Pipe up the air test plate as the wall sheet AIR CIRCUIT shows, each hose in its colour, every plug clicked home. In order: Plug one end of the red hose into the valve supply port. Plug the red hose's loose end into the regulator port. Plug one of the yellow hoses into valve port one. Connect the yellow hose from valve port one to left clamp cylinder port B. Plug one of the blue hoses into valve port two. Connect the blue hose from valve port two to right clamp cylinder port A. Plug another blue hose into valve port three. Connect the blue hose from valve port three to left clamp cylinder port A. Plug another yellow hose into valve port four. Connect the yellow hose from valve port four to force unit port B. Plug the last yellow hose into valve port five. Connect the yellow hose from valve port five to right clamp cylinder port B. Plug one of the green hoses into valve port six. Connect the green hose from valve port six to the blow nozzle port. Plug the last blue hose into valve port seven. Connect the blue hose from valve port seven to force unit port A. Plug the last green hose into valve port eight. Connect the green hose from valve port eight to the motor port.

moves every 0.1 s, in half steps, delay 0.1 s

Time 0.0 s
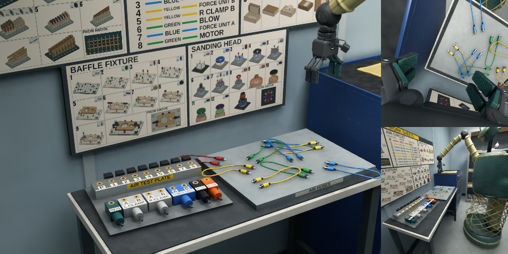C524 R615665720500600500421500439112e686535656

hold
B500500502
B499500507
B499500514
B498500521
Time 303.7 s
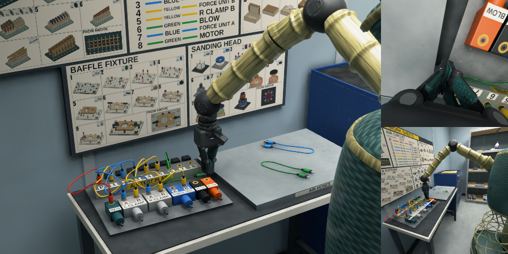C524 R509723663500600500409500459000e587584621

R500512500
R500510500
hold
hold
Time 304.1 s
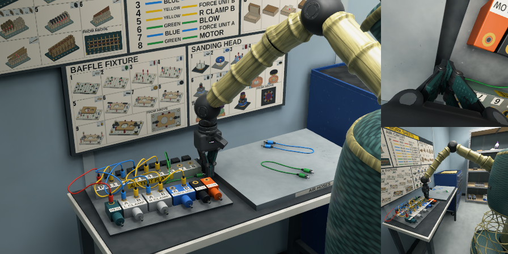C524 R509726663500600500409500459000e586586621

hold
R500500494
R500500492
R502500487
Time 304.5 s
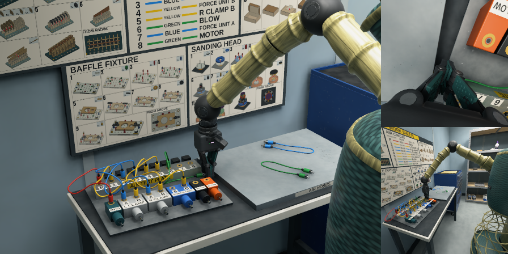C524 R509726662500600500409500459000e586585621

R503500483
R506500480
R503498480
R500498480
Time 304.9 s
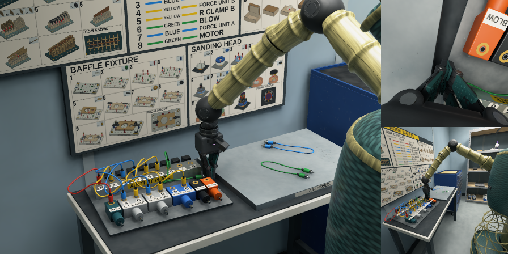C524 R510726658500600500409500459000e586583619

R496500479
R495500480
R495498480
R497498483
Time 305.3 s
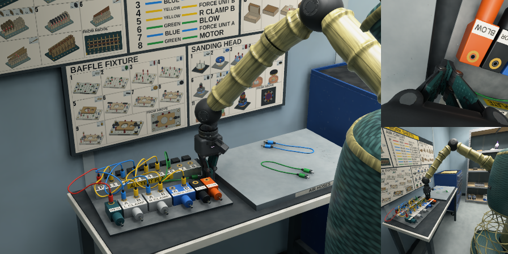C524 R509726654500600501409500459000e584582617

R499500487
R497500494
R499500499
hold
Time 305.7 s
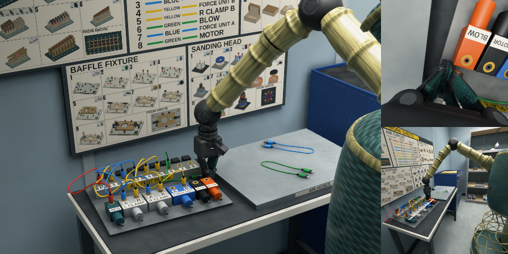C524 R509726652500600500409500459000e584581616

hold
R499494499500500500510
R497490500500500500522e510500504
R496484501e510498504
R497482503500500500519e506494500
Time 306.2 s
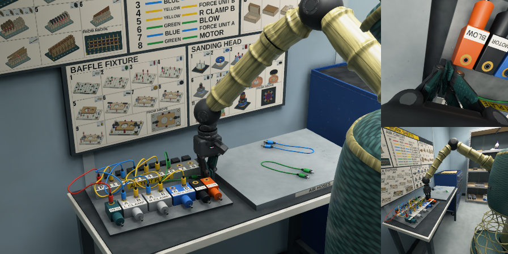C524 R509724652500600500409500459022e585581617

R491482503e500494497
R484486501500500500503e496500499
R476490504e490508498
R472496505e484514498
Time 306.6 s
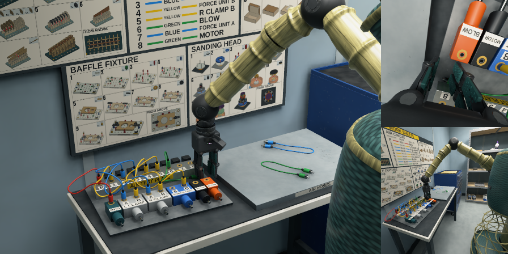C524 R506721653500600500409500459034e584580616

R472500505500500500503e483516500
R476504504e483514500
R484508501
R494512500
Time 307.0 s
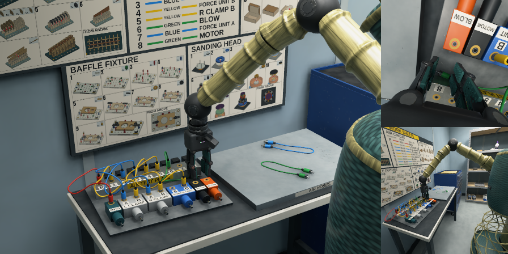C524 R501721654500600500409500459037e581584616

R499512499
R500510500
hold
hold
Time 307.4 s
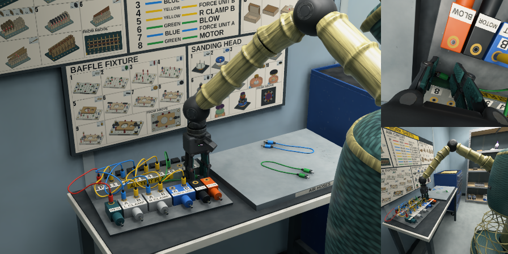C524 R500723654500600500409500459037e580585617

R500500500500500500490
R500500500500500500490
R501500499500500500490
R500502497499500499494
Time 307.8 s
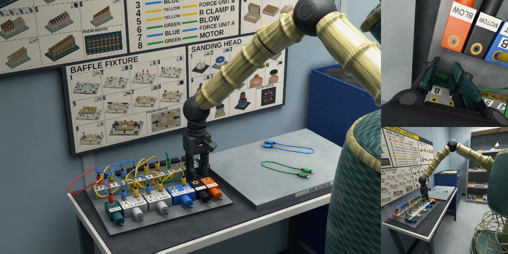C524 R500723654500600500409500459027e580584617

hold
R500502500500500500494
hold
hold
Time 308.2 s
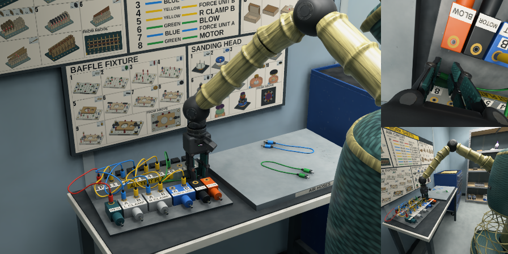C524 R500723654500600500409500459026e580585617

R501496499
R503492497
R507488493
R512486489
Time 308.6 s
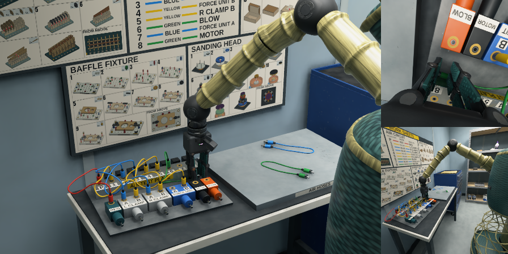C524 R501722654500600500409500459021e581583616

R514488486
R509494489
hold
hold
